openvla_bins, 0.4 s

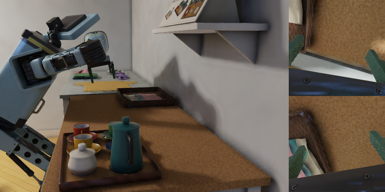R -227 -96 1556, 17 96 23, -97 21 -16, 110. L -277 -146 1805, 17 96 23, -97 21 -15, 110. Base. Camera 378, 0 -98 -20

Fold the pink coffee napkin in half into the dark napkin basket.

done
